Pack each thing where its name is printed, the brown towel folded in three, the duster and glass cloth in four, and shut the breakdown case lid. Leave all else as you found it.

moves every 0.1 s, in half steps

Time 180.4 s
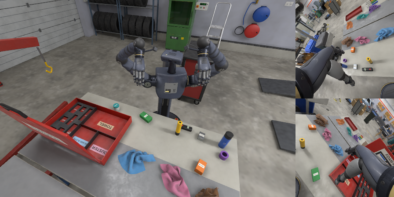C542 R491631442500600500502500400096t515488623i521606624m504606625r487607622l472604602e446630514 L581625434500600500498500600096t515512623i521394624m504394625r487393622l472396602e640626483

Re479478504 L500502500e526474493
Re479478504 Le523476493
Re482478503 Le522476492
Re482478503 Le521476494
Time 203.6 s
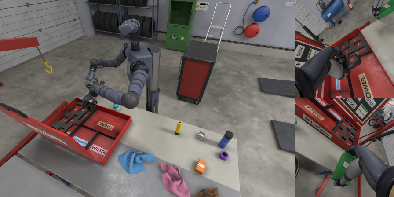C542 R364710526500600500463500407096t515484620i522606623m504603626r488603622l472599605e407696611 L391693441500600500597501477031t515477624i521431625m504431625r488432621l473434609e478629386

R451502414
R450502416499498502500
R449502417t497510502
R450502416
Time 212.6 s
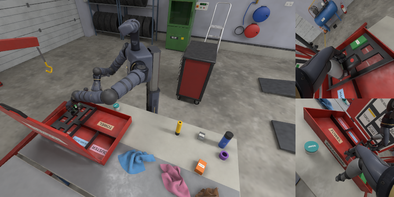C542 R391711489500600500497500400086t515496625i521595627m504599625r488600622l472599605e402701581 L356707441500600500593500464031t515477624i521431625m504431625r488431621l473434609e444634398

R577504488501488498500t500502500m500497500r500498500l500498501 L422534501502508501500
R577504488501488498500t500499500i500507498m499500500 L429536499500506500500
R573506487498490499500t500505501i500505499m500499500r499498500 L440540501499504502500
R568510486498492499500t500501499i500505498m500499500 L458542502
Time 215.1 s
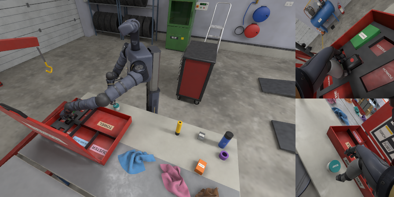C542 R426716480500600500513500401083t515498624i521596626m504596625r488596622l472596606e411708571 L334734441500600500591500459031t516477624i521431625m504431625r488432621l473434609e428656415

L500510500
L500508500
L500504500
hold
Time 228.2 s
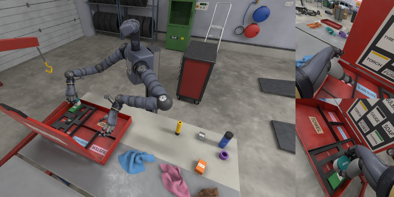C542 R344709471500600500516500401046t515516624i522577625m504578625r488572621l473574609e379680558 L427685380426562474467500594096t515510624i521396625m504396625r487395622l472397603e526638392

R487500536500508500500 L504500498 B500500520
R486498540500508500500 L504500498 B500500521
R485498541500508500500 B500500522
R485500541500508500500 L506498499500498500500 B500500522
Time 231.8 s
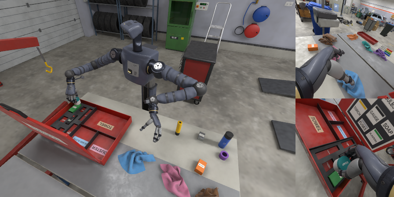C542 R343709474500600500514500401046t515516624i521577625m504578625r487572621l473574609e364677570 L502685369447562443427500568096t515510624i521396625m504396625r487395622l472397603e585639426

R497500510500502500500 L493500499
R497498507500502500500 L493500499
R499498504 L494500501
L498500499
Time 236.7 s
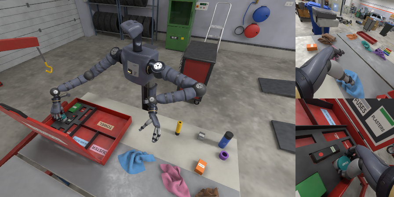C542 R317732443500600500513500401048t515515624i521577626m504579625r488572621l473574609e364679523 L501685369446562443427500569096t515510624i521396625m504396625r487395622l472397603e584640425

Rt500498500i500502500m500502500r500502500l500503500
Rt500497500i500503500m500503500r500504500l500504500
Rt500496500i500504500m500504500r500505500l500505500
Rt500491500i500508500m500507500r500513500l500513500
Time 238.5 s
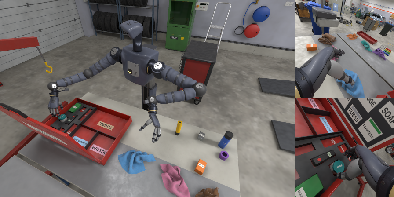C542 R318718444500600500512500401067t515506624i521587626m504587625r488588621l472589609e361676529 L501685369446562443427500569096t515510624i521396625m504396625r487395622l472397603e584640425

R544454535500508500500t500499500i500501500m500501500r500502500l500502499
R558470549501510498500i500501500m500501500
R564480557501510498500t500498500i500502500m500502500r500502500l500503499e501512591
R569486561501512498500
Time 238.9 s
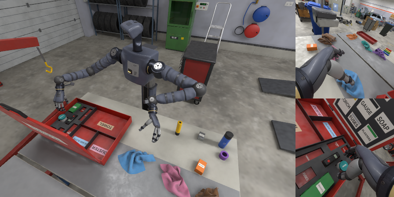C542 R330709454499600500505500400069t515505624i521589626m504589625r488590621l473589609e361679545 L501685369446562443427500569096t515510624i521396625m504396625r487395622l472397603e584640425

R572488561500512497500t500498500i500502500m500502500r500502500l499504499
R572488561500512497500r500501500
R571488562501512498500t500498500i500502500m500502500r500502500l500502499
R571488562500512500500i500501500m500501500r500501500
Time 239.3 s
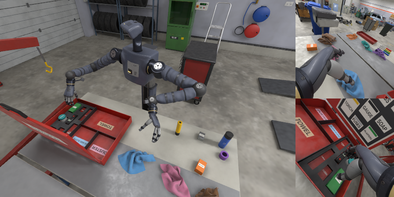C542 R346706467499600500496500400073t515503624i521591626m504591625r487591622l472592608e363678565 L501685369446562443427500569096t515510624i521396625m504396625r487395622l472397603e585640425

R569488561500510500500t500498500i500502500m500502500r500502500
R569488561501510498500i500501500m500501500r500501500
R569488561501512498500t500498500i500502500m500502500r500502500l499504498
R570486559501512498500r500501500e516458569
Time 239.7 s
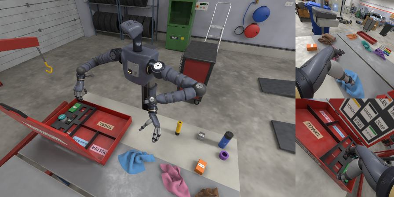C542 R359703479499600500488500401076t515501625i521592626m504592625r487593622l473591609e366671582 L501685369446562443427500569096t515510624i521396625m504396625r487395622l472397603e585640425

R570486559500512497500t500498500r500501500l499505498e524466563
R561490555501510498500t500499500m500501500r500501500e527482553
R550492546501508498500
R535494530501506498500
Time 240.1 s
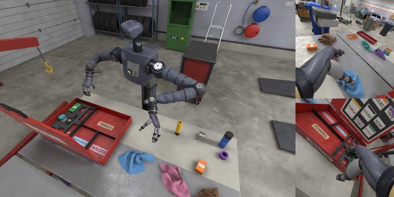C542 R375700492500600500479499402079t515499624i521594626m504594625r487594622l473593608e372667594 L501685369446562443427500569096t515510624i521396625m504396625r487395622l472397603e585640425

R519496518
R508498509
hold
hold
hold
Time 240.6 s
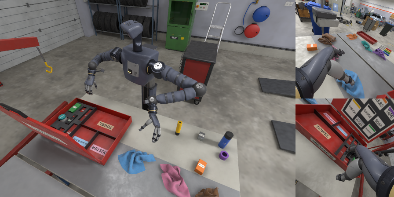C542 R378700494500600500478500402080t515499624i521594626m504594625r487595622l473593608e374668596 L501685369446562443427500568096t515510624i521396625m504396625r487395622l472397603e585640425

hold
L497500500
L494502498501502498500
L491502498503504497500
L487502497504504498500
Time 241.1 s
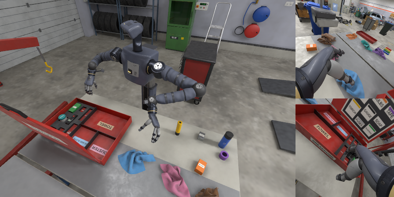C542 R377700494500600500478500402080t515499624i521594626m504594625r487595622l473593608e374668596 L500685368446563444428500569096t515510624i521396625m504396625r487395622l472397603e584641424

L484504497505506497500
L481504495505508497500
L478506495507508498500
L474506494508508496500e488518490
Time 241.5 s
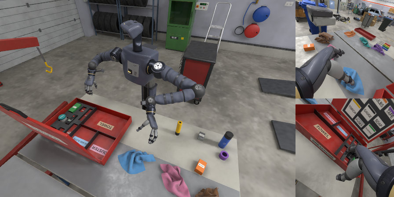C542 R377700494500600500478500402080t515499624i521594626m504594625r487595622l473593608e374668596 L495687368445567450432498573096t515510624i521396625m504396625r487395622l472397603e582642422

L470508496511510496500e486524489
L468510498511512496500e488524490
L467508496511514499500e485522490
L464508497513514500500e485524490
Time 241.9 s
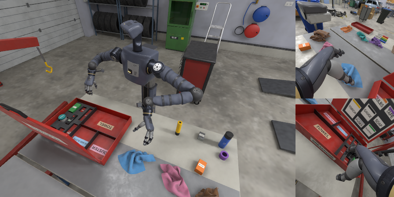C542 R377700494500600500478500402080t515499624i521594626m504594625r487595622l473593608e374668596 L489688367443571459437495578096t515510624i521396625m504396625r487395622l472397603e579647420

R500500500 L464508497513514500500e482530491
L464508500514516501500e487532494
L464508500516516503500e485538496
L467508499516516505500e486538499
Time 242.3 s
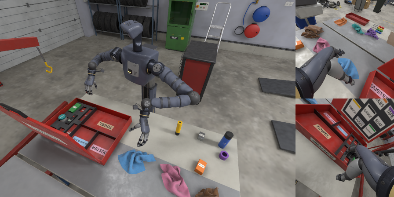C542 R377700494500600500478500402080t515499624i521594626m504594625r487595622l473593608e374668596 L480691367438575476448484584096t515510624i521396625m504396625r487395622l472397603e575654418

L469508500517516508500e487542503
L473506499517516511500e489546507
L480504496517516514500e490550512
L488504493516514515500e493552518
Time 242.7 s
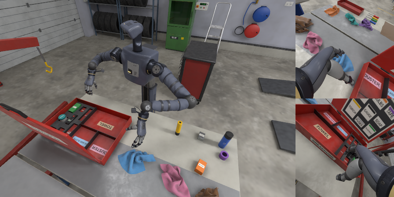C542 R377700494500600500478500402080t515499624i521594626m504594625r487595622l473593608e374668596 L474692368430572494460469586096t515510624i521396625m504396625r487395622l472397603e572664420

L496504492516512518500e494552523
L506504489515512520500e497552529
L517504485512510523500e501552534
L531504481511506524500e503552541
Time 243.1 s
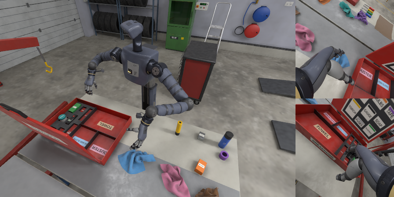C542 R377700494500600500478500402080t515499624i521594626m504594625r487595622l473593608e374668596 L475692366421560508474454585096t515510624i521396625m504396625r487395622l472397603e572675426

L544504477508502525500e505550545
L559506475506498525500e508546550
L574510475503496525500e510544557
L593512475501492524500e514540563
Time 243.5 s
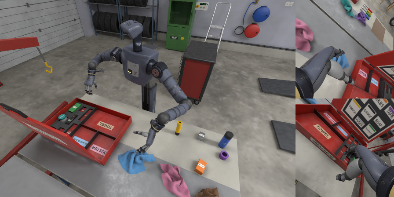C542 R377700494500600500478500402080t515499624i521594626m504594625r487595622l473593608e374668596 L487693361411543510483446583096t515510624i521396625m504396625r487395622l472397603e574686437

L607514476498486524500e516534567
L622514480495484522500e517530571
L635516486492480519500e518524573
L646516494492476517500e519518575
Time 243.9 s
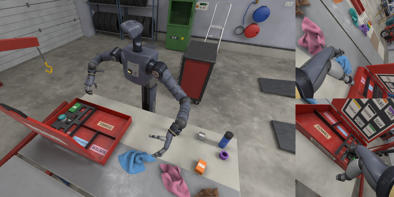C542 R377700494500600500478500402080t515499624i521594626m504594625r487595622l473593608e374668596 L513696356404528498483446582096t515510624i521396625m504396625r487395622l472397603e577692452

L657514503490474512500e518512576
L665508512485472509500e518506576
L670506525485472503500e518500576
L674502535484470500500e518496573
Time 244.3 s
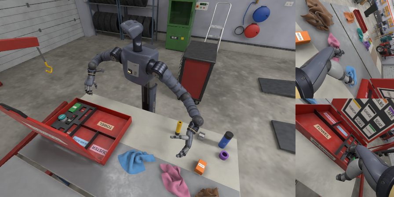C542 R377700494500600500478500402080t515499624i521594626m504594625r487595622l473593608e374668596 L549698357405520476469453582096t515510624i521396625m504396625r487395622l472397603e582694469

L677498542485466496500e516492572
L677494551485464490500e513490570
L676492560484462487500e512486568
L671488569487462484500e508484566
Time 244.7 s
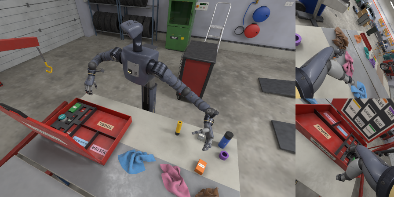C542 R378700494500600500478500402080t515499624i521594626m504594625r487595622l473593608e374668596 L589697367417522449445465576096t515510624i521396625m504396625r487395622l472397603e585691484

L663484575489462481500e507482562
L651478581489464478500e504482555
L637474582491468480500e503482551
L620470581492470481500e504480547
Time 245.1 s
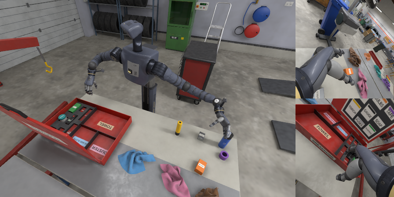C542 R378700494500600500478500402080t515499624i521594626m504594625r487595622l473593608e374668596 L620693382435527429424479562096t515510624i521396625m504396625r487395622l472397603e586687497

L605468577495474481500e503480541
L590468573497478482500e501482534
L577472564497480485500e500486528
L560474553497482487500e500488526
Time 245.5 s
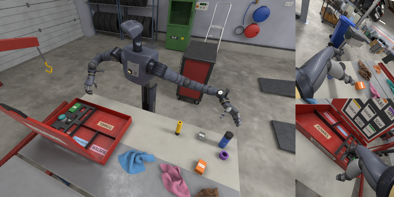C542 R378700494500600500478500402080t515499624i521594626m504594625r487595622l473593608e374668596 L645685400455533417411494546096t515510624i521396625m504396625r487395622l472397603e587683505

L544478544498486490500e499490520
L532482534498490493500e499492514
L519490521498494496500e499496507
hold
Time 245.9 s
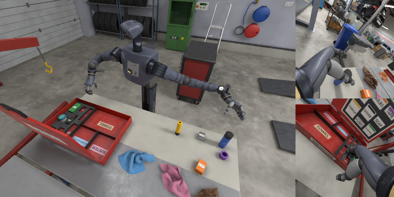C542 R377700494500600500478500402080t515499624i521594626m504594625r487595622l473593608e374668596 L653682407464534413408500538096t515510624i521396625m504396625r487395622l472397603e587681508

hold
L500500500
hold
hold
hold
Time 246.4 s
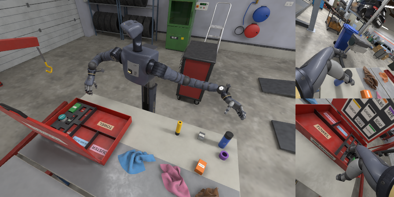C542 R377700494500600500478500402080t515499624i521594626m504594625r487595622l473593608e374668596 L653682407464534413408500538096t515510624i521396625m504396625r487395622l472397603e587681508

L498508496
L496520492
L496540486
L495560481i500501500m500501500
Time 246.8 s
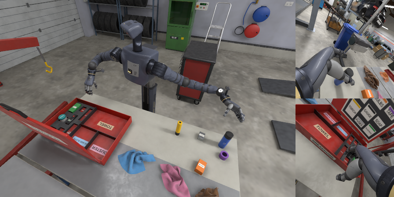C542 R377700494500600500478500402080t515499624i521594626m504594625r487595622l473593608e374668596 L652688405464534413408500538096t515510624i521396625m504396625r487395622l472397603e586683507

L494576475497500500500
L491586472r500501500
L490588471497500500500
L491584470
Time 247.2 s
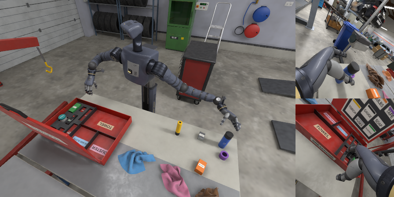C542 R378700494500600500478500402080t515499624i521594626m504594625r487595622l473593608e374668596 L650706399463532412408500539096t515510624i521401626m504396625r487396622l472397603e581693498

L488576470
L490564471500500500500t500499500i500496499
L489550473
L489540473t500498501i500498499m500503500r500502500l500501501
